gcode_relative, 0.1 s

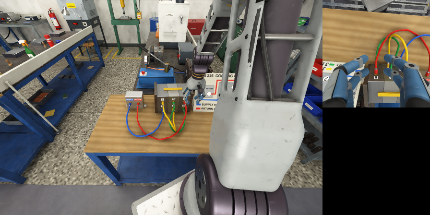R 581 -230 1081, 0 0 -100, 35 94 0, 35, tips 18 -26 147, 18 26 147, -18 26 147, -18 -26 147. Base. Head -25 45. Camera 175 156 1547, 64 -30 -71, -42 -91 0

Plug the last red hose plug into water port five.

G91 G1 X-2.1 Y1.0 Z2.2 A0.0 B0.0 C0.0 S35.2
